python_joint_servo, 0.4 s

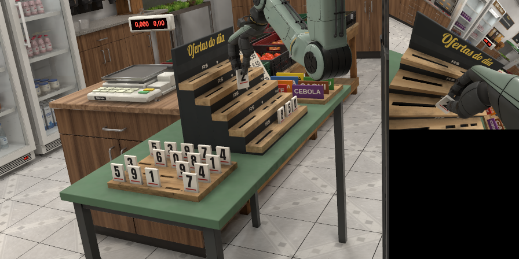R joints 55 -7 128 9 -83 -11, 364 -315 1022, 3 0 -100, 75 -66 3, 3, tips 20 46 149, 31 69 150, 8 68 151, -13 51 67. Torso joints 800. Base. Camera 19 1319 1391, 30 -90 -32, -95 -27 -13
arm.servo_j([0.963, -0.122, 2.231, 0.160, -1.455, -0.194])
arm.gripper.move(0.003)
arm.move_thumb(0.020, 0.046, 0.149)
arm.move_index(0.031, 0.069, 0.150)
arm.move_middle(0.008, 0.068, 0.151)
arm.move_ring(-0.013, 0.051, 0.067)
torso.move(0.800)
base.move(0.000, 0.000, 0.000)

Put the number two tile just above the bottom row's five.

arm.servo_j([1.235, -0.017, 2.028, 0.430, -1.472, -0.618])
arm.gripper.move(0.000)
arm.move_thumb(0.021, 0.059, 0.145)
arm.move_index(0.030, 0.063, 0.148)
arm.move_middle(0.008, 0.060, 0.147)
arm.move_ring(-0.013, 0.052, 0.067)
